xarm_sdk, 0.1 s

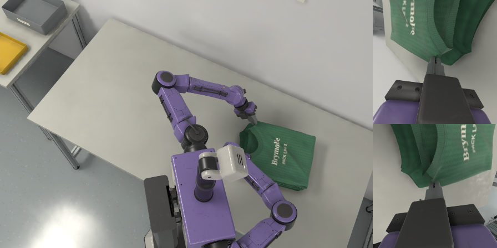R 312 190 927, 46 -2 -89, 81 -40 43, 2. L 411 405 926, 49 -34 -80, -72 35 -60, 3. Base. Camera -94 -371 2582, 9 44 -89, 98 -20 1
right.set_servo_cartesian([311.6, 190.0, 927.3, 154.3, -9.8, 68.6])
right.set_gripper_position(23)
left.set_servo_cartesian([411.4, 404.7, 926.0, -143.2, -4.1, -119.2])
left.set_gripper_position(24)
base.move(0.0, 0.0, 0.0)

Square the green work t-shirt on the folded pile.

right.set_servo_cartesian([303.5, 194.5, 912.7, 155.9, -10.1, 68.4])
right.set_gripper_position(37)
left.set_servo_cartesian([404.5, 409.0, 911.2, -141.8, -4.0, -119.3])
left.set_gripper_position(0)
